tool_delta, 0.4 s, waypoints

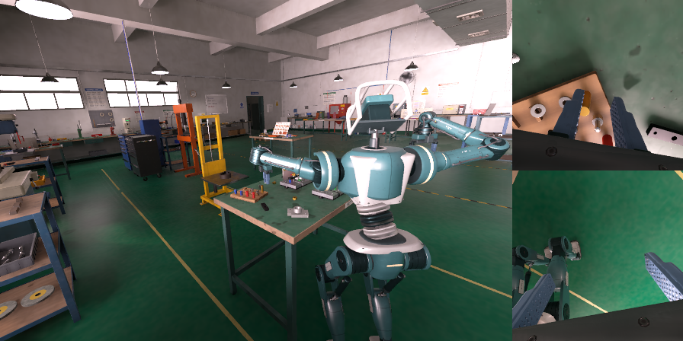R 915 301 1179, 0 100 0, 100 0 3, 110. L 43 470 1364, 0 100 0, 35 0 -94, 34. Base. Camera 568, -2 27 96, 100 6 0

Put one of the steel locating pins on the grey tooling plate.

R500500500 L412478520500499498500 B500500500
